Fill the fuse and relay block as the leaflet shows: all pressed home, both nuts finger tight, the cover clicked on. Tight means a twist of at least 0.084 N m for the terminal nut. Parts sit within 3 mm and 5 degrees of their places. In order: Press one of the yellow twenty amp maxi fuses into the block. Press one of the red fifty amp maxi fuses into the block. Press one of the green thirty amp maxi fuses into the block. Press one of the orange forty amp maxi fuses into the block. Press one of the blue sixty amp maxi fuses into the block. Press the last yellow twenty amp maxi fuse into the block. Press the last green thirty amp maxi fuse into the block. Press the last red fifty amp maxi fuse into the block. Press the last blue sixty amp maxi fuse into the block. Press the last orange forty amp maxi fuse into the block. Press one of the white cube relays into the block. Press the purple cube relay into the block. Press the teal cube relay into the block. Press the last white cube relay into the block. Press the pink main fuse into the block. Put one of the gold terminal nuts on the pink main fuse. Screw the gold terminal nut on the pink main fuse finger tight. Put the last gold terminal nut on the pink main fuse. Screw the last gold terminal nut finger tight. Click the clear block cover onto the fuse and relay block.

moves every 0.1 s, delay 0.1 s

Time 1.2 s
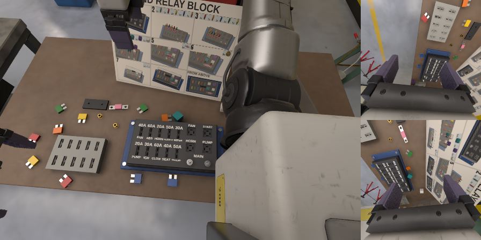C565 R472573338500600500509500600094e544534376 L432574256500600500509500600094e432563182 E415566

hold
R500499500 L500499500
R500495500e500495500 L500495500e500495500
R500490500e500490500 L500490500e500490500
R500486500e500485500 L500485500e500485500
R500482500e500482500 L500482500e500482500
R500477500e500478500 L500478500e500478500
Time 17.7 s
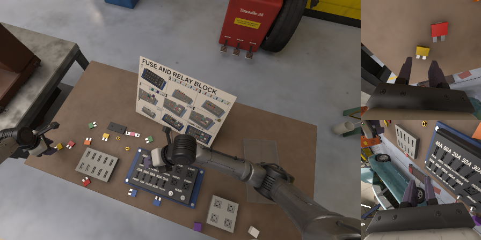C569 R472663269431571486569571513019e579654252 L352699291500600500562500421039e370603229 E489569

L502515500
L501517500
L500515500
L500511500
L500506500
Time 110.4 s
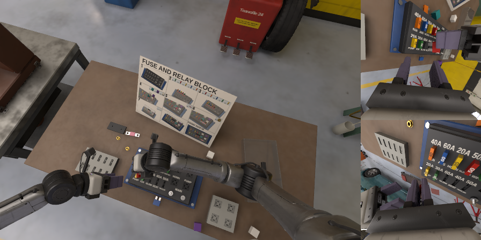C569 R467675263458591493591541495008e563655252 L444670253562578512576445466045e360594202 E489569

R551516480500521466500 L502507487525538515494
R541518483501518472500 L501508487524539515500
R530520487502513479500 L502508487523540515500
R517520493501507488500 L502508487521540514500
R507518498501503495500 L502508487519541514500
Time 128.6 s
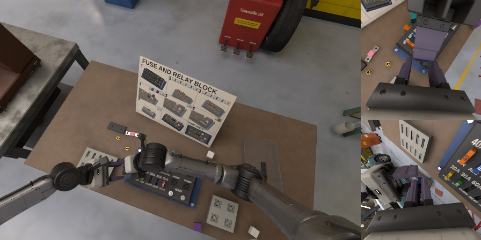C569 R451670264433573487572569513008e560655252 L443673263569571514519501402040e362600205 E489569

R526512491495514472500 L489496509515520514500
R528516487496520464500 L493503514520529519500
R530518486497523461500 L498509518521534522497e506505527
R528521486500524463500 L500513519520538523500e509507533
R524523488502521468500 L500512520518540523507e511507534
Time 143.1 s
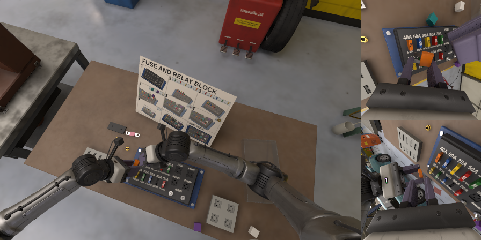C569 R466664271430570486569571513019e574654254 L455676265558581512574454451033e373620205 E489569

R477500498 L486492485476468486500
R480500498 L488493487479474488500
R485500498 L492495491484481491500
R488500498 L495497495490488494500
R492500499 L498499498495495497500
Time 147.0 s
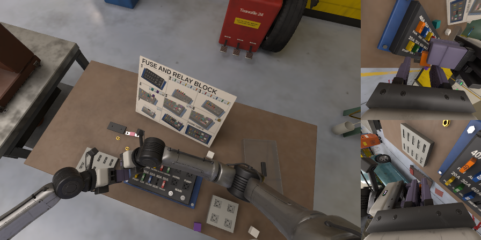C569 R448670268431571486570570513008e557655252 L448672258569571514570430514045e367611193 E489569

R529507493496509481500 L484483497
R534512488495514473500 L484484496
R538515485496518467500 L489489498
R541515484498521465500 L495495499
R540515484500521465500
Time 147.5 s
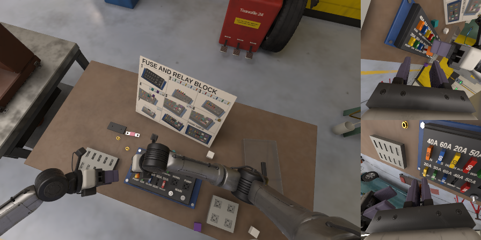C569 R463675264458590492591542494008e559656250 L441664257569571514570430514045e363602190 E489569

R533518486501518471500e493502493
R524521490502513479500
R514521495502507488500
R506517498501503495500
R501510500500501499500
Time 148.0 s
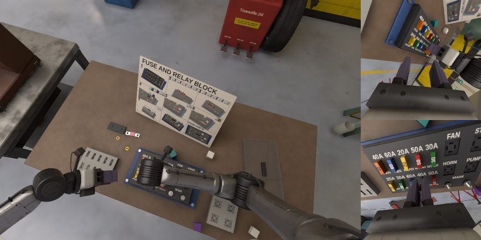C569 R479685258500600500595500469008e557657245 L441664257569571514570430514045e363602190 E489569

hold
hold
hold
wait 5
R499504500
R499508500
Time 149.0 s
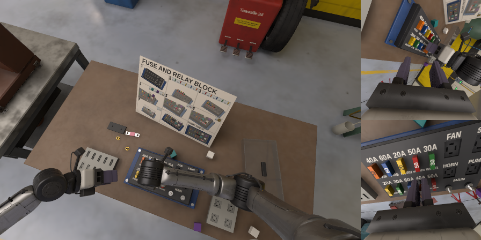C569 R479687258500600500595500468008e557658245 L441664257569571514570430514045e363602190 E489569

R500510499
R500509499
hold
R500503500
hold
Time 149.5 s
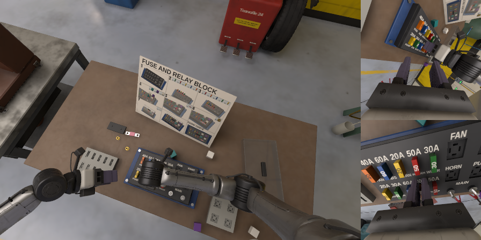C569 R478691258500600499595500468008e558658244 L441664257569571514570430514045e363602190 E489569

hold
R500504500
R500507500
R500509500
R500510500
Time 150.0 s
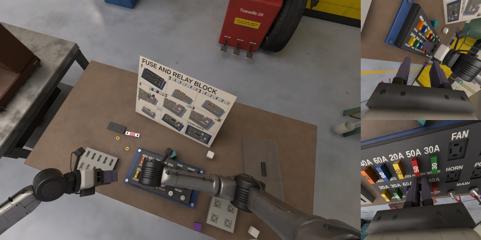C569 R478692258500600499595500468008e558658244 L441664257569571514570430514045e363602190 E489569

R500509500
hold
hold
R500503500
R500500500
R500499500
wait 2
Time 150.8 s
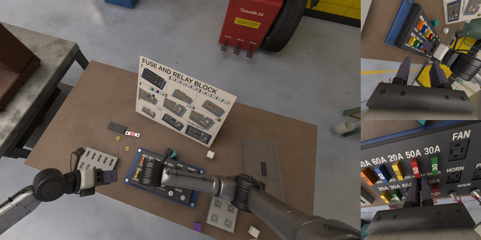C569 R479692258500600500595500468008e558658244 L441664257569571514570430514045e363602190 E489569

hold
hold
hold
R499498500
hold
hold
R500498500500500500514
R500498500500500500511
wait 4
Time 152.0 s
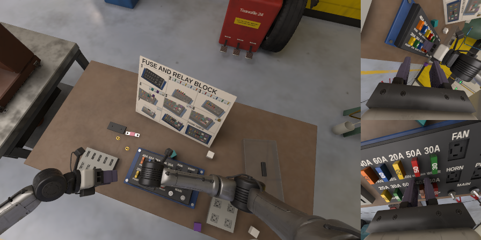C569 R478692258500600500595500468019e558658244 L441664257569571514570430514045e363602190 E489569

R500497500
R500490500
R508484504500500500520
R522482510500501500500e519498508
R540487517500503500500e535498509
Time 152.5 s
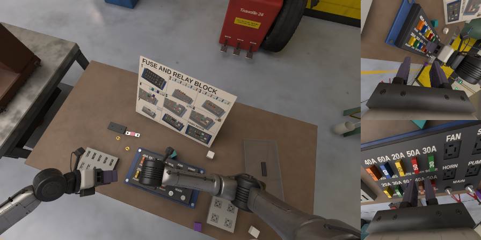C569 R481687259500600500595500468019e558658244 L441664257569571514570430514045e363602190 E489569

R553496523500504500500e548497507
R560503526500504500500e556495504
R562504527500504500500e558491502
R562504527500504499500e557487501
R562504527500504499500
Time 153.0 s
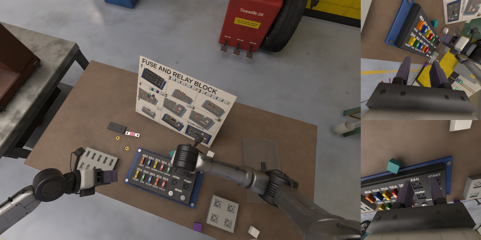C569 R512686273500600500592500461039e588654247 L441664257569571514570430514045e363602190 E489569

R559505525500503500500
R554506523500503500500
R540508517
R522512510500502500500
R507512503
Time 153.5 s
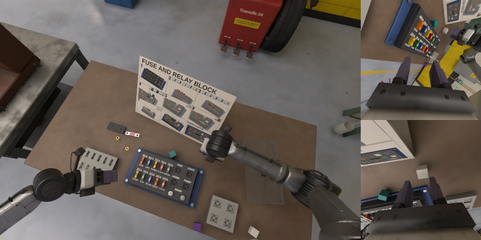C569 R536690283500600500590500457039e608647245 L441664257569571514570430514045e362602190 E489569

hold
hold
R500500500
hold
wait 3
R500505500
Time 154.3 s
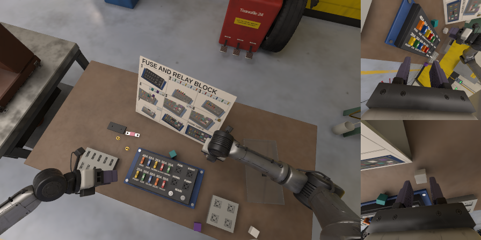C569 R536691283500600500590500456039e608647245 L441664257569571514570430514045e363602190 E489569

R500511500500499500500
R500516500
R500517500
R500516499
R500513499
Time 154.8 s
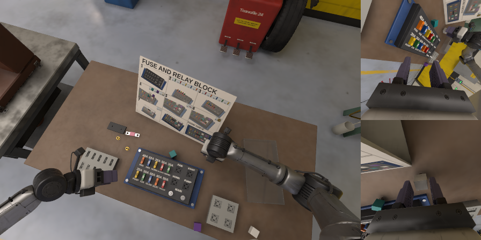C569 R536699283500600500590500457039e607648243 L441664257569571514570430514045e363602190 E489569

R500507500
hold
hold
R500500500500500499461
hold
hold
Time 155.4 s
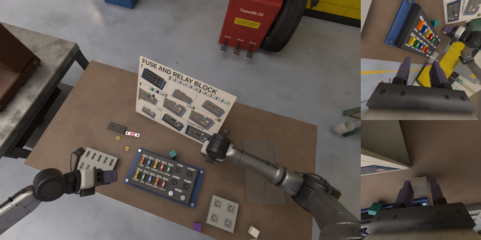C569 R536701283501600500590499457039e607648243 L441664257569571514570430514045e363602190 E489569

hold
hold
hold
hold
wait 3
L504498497500500501500
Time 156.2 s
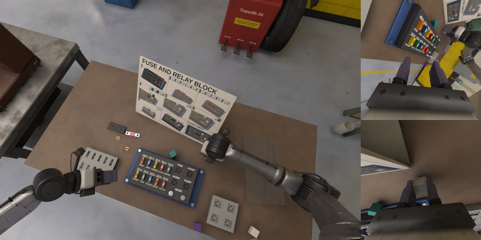C569 R536701283501600500590499457027e607648243 L441664257569571514570430514045e363602190 E489569

R500499500 L511497494500500503500
R500493500e504497504 L524502486501502507500
R500483500 L537510479501504510500
R496470498500499500500 L548516473500504513500
R486462493500498500500 L553518469500504515494
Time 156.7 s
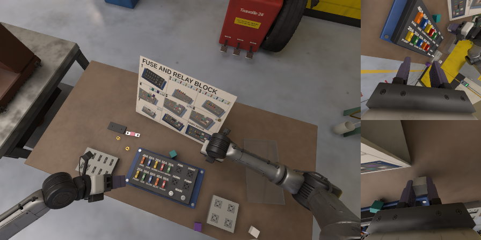C569 R536696283501600500590499457027e608647245 L453666250561578512578438511045e367612192 E489569

R466468484500496500500 L554518468500505517500
R449480476500495500500 L554518469501505517500
R440488472500495500500 L554518469500505516504
R440491472500495500500e447515504 L554518468499505516500
R450495476499495500500e454510503 L555517468499506517500
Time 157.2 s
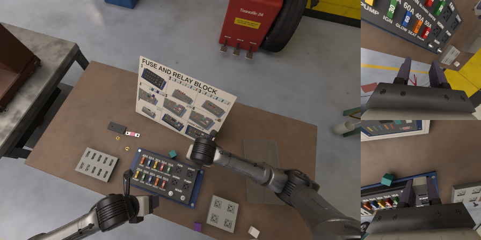C569 R517684274501600500593500463027e592653247 L478675235540591508592460504039e387638195 E489569

R461500482500496501500e465507500 L555517468499506516500
R477508489 L555517468498506516500
R490512495 L554517468497506516500
R499509499 L550516471498506514500e566518502
L542516476498505512500e554511501
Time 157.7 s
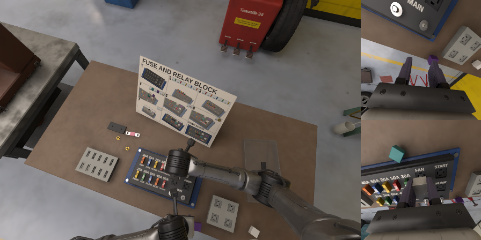C569 R499686266500600500595500468027e577656247 L510685217510600502599491493039e431660197 E489569

L524516485498503508500e532505500
R499500500 L510516493
L502510498
L500504500
hold
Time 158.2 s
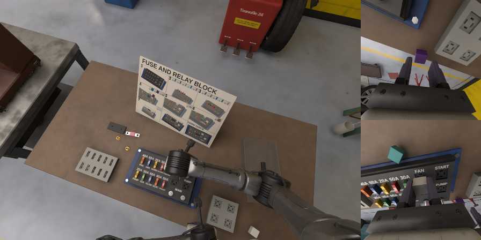C569 R499686266500600500595500468027e577656247 L519692212500600500599500490039e440661197 E489569

hold
hold
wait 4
R500504499 L500505499500501500500
R500508499500500499500 L500510499500503500500
R500510499 L500515500
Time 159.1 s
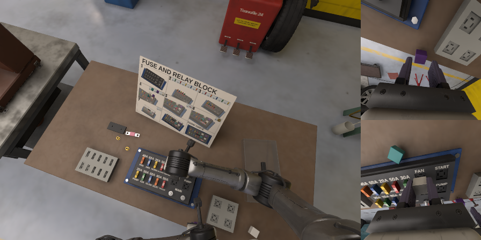C569 R500687266500600500595500468027e578656246 L519693212500600500599500489039e439661197 E489569

R499509500 L500517500500502500500
R500506500 L500516500
L500512500
L499507500
hold
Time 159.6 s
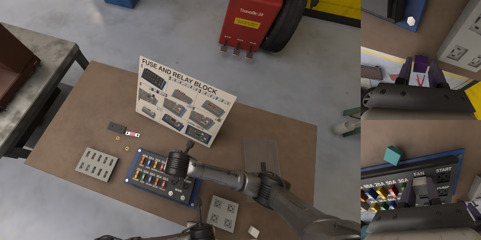C569 R499690265501600500595499468027e577657246 L519701212500600500599500486039e439661196 E489569

hold
hold
R500505500 L500500500500500501461
R500508500
R500510500
R500511500
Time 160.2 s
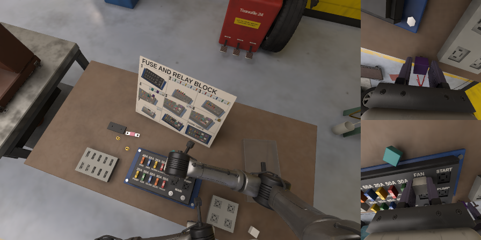C569 R499691265501600500595499468027e577657246 L519701211500600500599500486039e439661196 E489569

R500510500
hold
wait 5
L499499500
hold
hold
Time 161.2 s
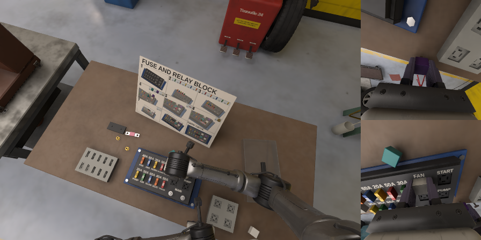C569 R499692265501600500595500468027e578657245 L519701212500600500599500486027e439661196 E489569

hold
R500503500 L499495500
R500500500 L499490500
R500499500 L500482500
L500478500e502500504
L500480500
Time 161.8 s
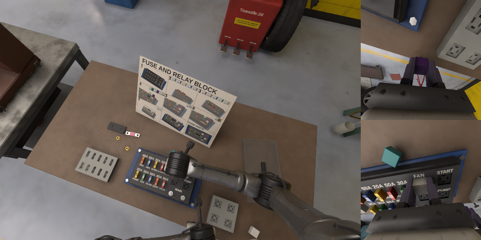C569 R499692265500600500595500468027e578657245 L519694211500600500599500486027e439661197 E489569

L500487500
L500494500
L500498500
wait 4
L501501500
hold
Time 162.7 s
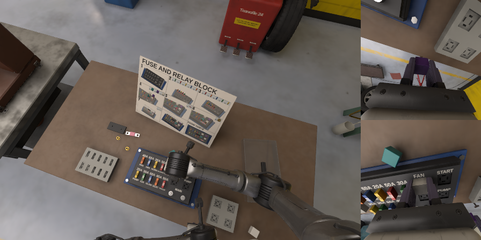C569 R499692265500600500595500468027e578657245 L519691212500600500599500486027e440661197 E489569

hold
hold
R500499500500500500514
R500499500500500500508
hold
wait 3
